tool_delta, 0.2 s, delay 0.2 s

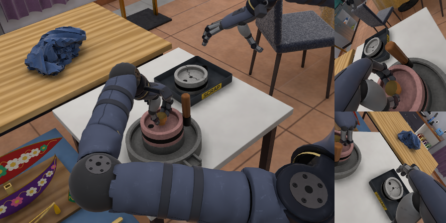R 150 543 910, 0 100 0, -93 0 38, 96, tips 15 -36 107, 21 129 107, 4 130 108, -13 131 104, -31 125 84. L -69 651 750, 0 100 0, -51 0 -86, 26, tips 16 -26 124, 24 -67 125, 6 -67 124, -10 -42 56, -22 -42 51. Camera 785, -5 65 76, 100 8 0

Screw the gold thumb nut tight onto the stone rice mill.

R500500500t500500500i499500499m500500500r500499501l500500500 L501499500500500553485t501482495i499509498m500508497r500500500l501501500
